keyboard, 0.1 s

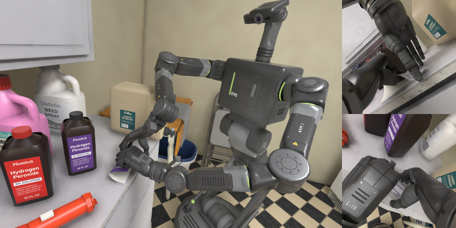R -91 422 549, 4 100 -9, -98 5 19, 69, tips 15 5 125, 21 88 126, 4 89 124, -12 90 122, -28 92 108. L -138 417 509, -77 58 26, 53 81 -23, 0, tips 14 -39 125, 17 -52 126, 6 -43 70, -10 -40 62, -21 -40 56. Camera 1349, 4 38 92, 99 -11 0

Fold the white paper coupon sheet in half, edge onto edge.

R> z2 index -1 1 -1 L> d9 r2 s3 index 0 -2 -1 ring 0 -1 1 little 0 0 1
